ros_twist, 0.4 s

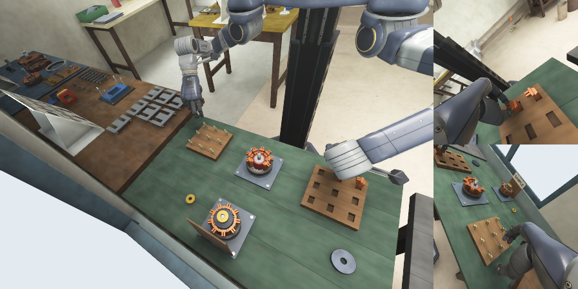R 345 -296 929, 0 0 -100, 87 50 0, 52, tips 15 14 124, 24 81 126, 6 80 125, -10 40 66, -21 39 59. L 360 236 857, 0 0 -100, 100 0 0, 0, tips 15 -36 124, 17 -55 126, 6 -44 67, -10 -40 59, -21 -40 53. Base. Camera 780 165 1441, -46 -45 -77, -53 83 -17

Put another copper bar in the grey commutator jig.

right_twist: {linear: {x: 0.000, y: 0.000, z: 0.000}, angular: {x: 0.00, y: 0.00, z: 0.00}}
right_gripper: {position: 0.052}
right_thumb: {thumb_x: 0.000, thumb_y: 0.000, thumb_z: 0.000}
right_index: {index_x: 0.000, index_y: 0.000, index_z: 0.000}
right_middle: {middle_x: 0.000, middle_y: 0.000, middle_z: 0.000}
right_ring: {ring_x: 0.000, ring_y: 0.000, ring_z: 0.000}
right_little: {little_x: 0.000, little_y: 0.000, little_z: 0.000}
left_twist: {linear: {x: 0.000, y: -0.001, z: 0.048}, angular: {x: 0.00, y: 0.00, z: 0.09}}
left_gripper: {position: 0.000}
left_thumb: {thumb_x: 0.000, thumb_y: 0.000, thumb_z: 0.000}
left_index: {index_x: 0.000, index_y: 0.000, index_z: 0.000}
left_middle: {middle_x: 0.000, middle_y: -0.003, middle_z: -0.005}
left_ring: {ring_x: 0.000, ring_y: 0.000, ring_z: 0.000}
left_little: {little_x: -0.001, little_y: -0.002, little_z: -0.002}
cmd_vel: {linear: {x: 0.000, y: 0.000}, angular: {z: 0.000}}
